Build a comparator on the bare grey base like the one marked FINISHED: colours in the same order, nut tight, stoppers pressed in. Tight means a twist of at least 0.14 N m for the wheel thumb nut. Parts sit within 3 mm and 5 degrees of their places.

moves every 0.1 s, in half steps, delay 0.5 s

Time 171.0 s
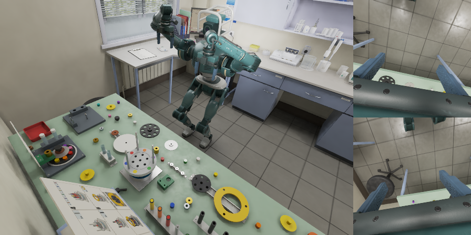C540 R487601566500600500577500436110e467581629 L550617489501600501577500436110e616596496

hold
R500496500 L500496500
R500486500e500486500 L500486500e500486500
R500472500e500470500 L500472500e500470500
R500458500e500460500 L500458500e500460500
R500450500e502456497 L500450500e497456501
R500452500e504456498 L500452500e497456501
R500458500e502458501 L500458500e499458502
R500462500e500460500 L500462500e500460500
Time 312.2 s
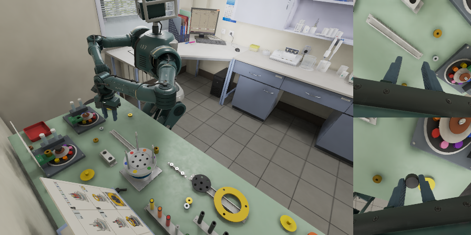C540 R407663469500600500400500504028e378596538 L431652421499600500404499528043e496594393

R469500482499412502500 L621508455499500497500e607512592
R469500482500412500500 L607518458e581506584
R467500481500412500500 L583524464e555500565
R467500481499412502500 L558524474e534498544
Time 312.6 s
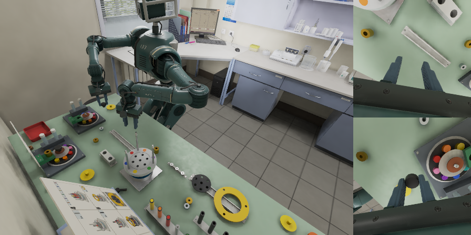C540 R400662465500600500419500441028e378596537 L458655411499600500404499528043e529597401

R469498482499414502500 L532514485e515500522
R469496482500412500500 L513506494e506498509
R468500484502412501500 Le499504502
R466504482499412502500
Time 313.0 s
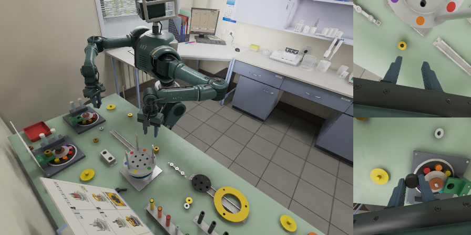C540 R393662461500600500474500403028e379597535 L482658402499600500404500528043e553599421

R469512482499416502500
R472516484500422500500
R477514487500434500500
R484510492499454502500
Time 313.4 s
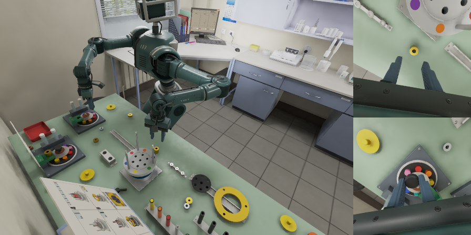C540 R386662457500600500540500408028e381598532 L489660399500600500404500528043e558599427

R492506495499474502500 L500500500
R495502497500488500500
R498500499
hold
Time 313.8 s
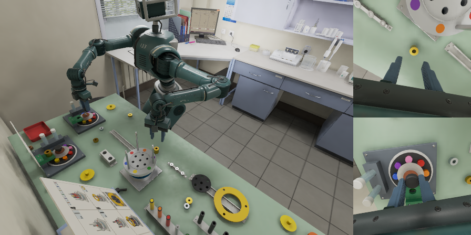C540 R379664454501600500585500448028e383599528 L488660399500600500404500528043e558599427

hold
L500502500500498500500
R498502499 L497506501500494500500
R498504499 L494510501500492500500
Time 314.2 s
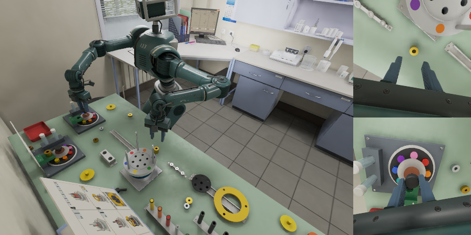C540 R377665453500600500593500464028e385601527 L488660399500600500404500528043e558599427

R498504499 L494510501500492500500
R498504499 L496510502500492500500
R498504499 L497510501500492500500
L497510501
L500512500
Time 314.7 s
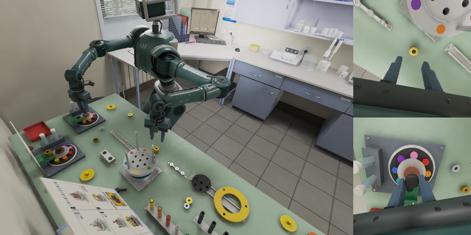C540 R377666453500600500593500464028e385601527 L488661399500600500403500525043e558599427

R500500500 L500512500
R500502500 L500510500
L500510500
L500512500
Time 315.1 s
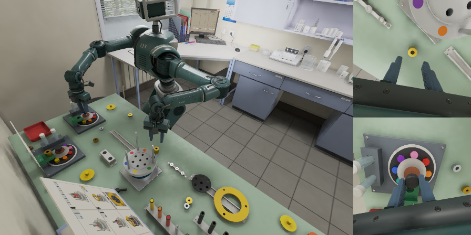C540 R377666452500600500593500463028e385601526 L487663399500600500402500520043e557599426

L500512500
R500502500 L500510500
L500510500
L500512500
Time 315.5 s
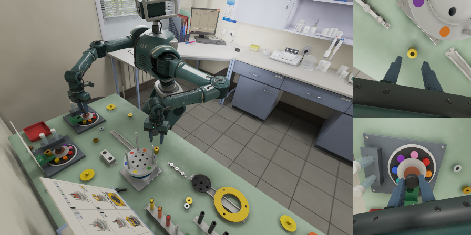C540 R377667452500600500593500463028e385601526 L487666399500600500402500520043e556599425

L500512500e498506499
R500502500 L500510500
L502510501
R500502500 L500512500
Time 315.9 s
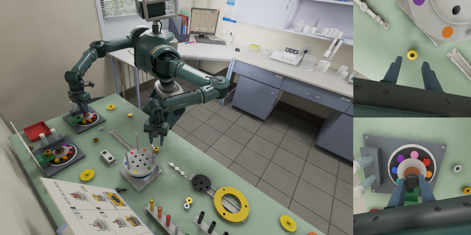C540 R377667452500600500593500463028e385601526 L487668399500600500402500520043e556599425

L500512500
R500504500 L500512500
L500510500
L500510500
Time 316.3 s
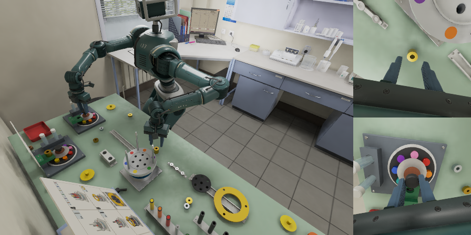C540 R377667452500600500593500464028e385601526 L487671399500600500402500520043e556599424

R500502500 L500512500
L500512500
L500510500
L500510500
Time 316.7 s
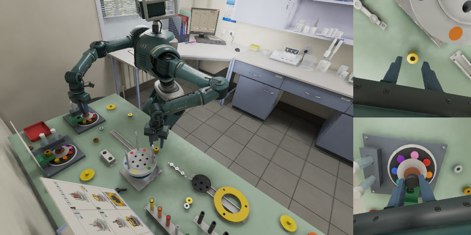C540 R377668452500600500593500464028e385602526 L487674399500600500402500520043e555599424

R501502498 L500512500
L500512500
R499504497 L501510498
L501510498e498506499
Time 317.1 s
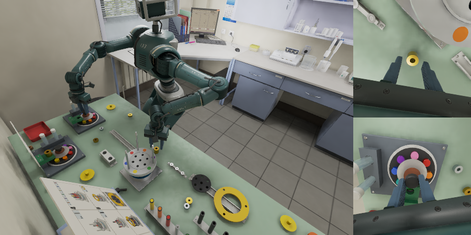C540 R377668453500600500593500464028e385602526 L487676399500600500402500520043e555599423

R500500500 L500500500
hold
hold
hold
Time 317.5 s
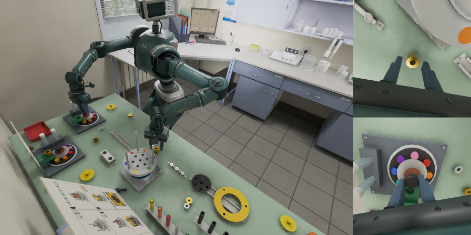C540 R377668453500600500593500464028e385602526 L487679399500600500402500519043e554599422

hold
hold
R499500497
hold
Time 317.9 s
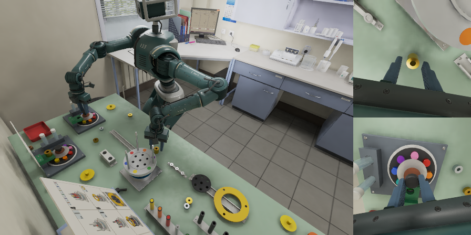C540 R377668453500600500593500464028e385602526 L487679399500600500402500519043e554599422

R499498497499498502500
R499498494
hold
R500500500500500500500
R499500497
hold
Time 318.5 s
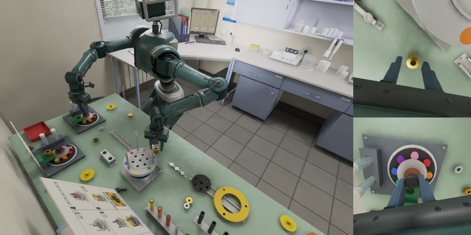C540 R377668453500600500593500464028e385602526 L487679399500600500402500519043e554599422

hold
hold
hold
R497502493499500502500
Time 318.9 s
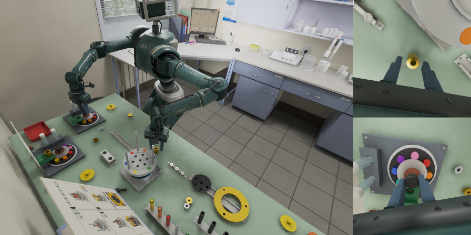C540 R377668453500600500593500464028e385602526 L487679399500600500402500519043e554599422

R498504492
R497504493496500502500
R499504494
hold
R500504493
R499504494
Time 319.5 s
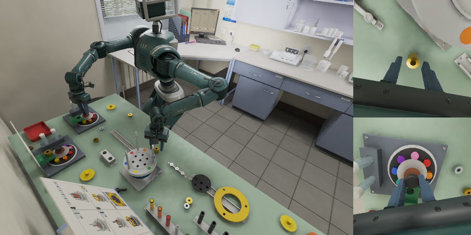C540 R377668453500600501593500464028e386602526 L487679399500600500402500519043e554599422

R497504493
hold
hold
R499506494
R499508494
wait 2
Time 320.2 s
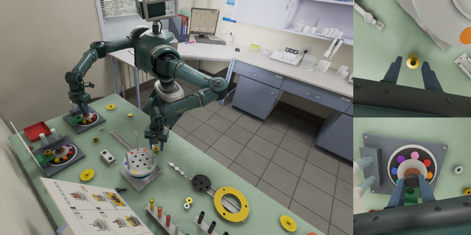C540 R377668453500600500593500464028e386602526 L487679399500600500402500519043e554599422

R499506494
R499500494
R499500497
R500500500
R500502500
R500502500500500500500
R500504500
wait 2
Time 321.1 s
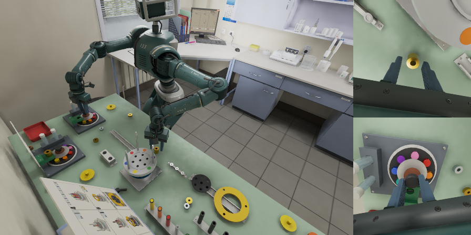C540 R377668453500600500593500464028e385602527 L487679399500600500402500519043e554599422

hold
R502504501
R503504499
R502504497
R501504498
R499504497
hold
R498504496
hold
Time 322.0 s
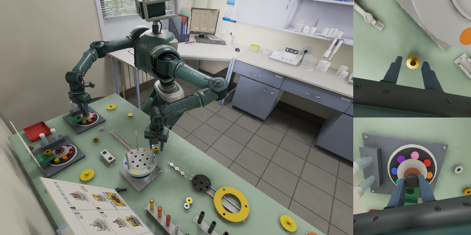C540 R377668453499600499593500464028e385602527 L487679399500600500402500519043e554599422

R498504499
R497504501
R498502503
R499504504500502500500
hold
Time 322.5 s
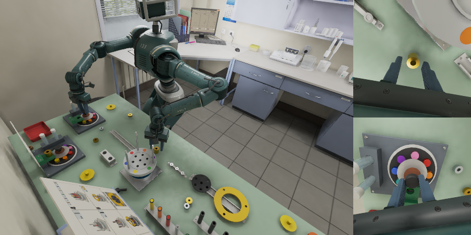C540 R377668453500600500593500464028e385602526 L487679399500600500402500519043e554599422

R499504504500502500500
R501504503
R499504502
R499504504
